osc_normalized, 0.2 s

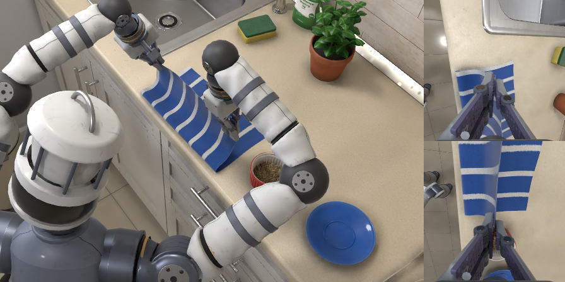R 376 -287 106, 6 -16 -99, 75 -64 15, 1. L 555 -80 105, 33 -26 -91, 64 -65 42, 2. Camera -342 -306 1048, 58 5 -81, 14 -99 4

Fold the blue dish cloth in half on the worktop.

[0.111, -0.103, -0.122, 0.031, 0.019, 0.005, 1.00, 0.110, -0.105, -0.127, -0.016, -0.053, -0.006, 1.00]
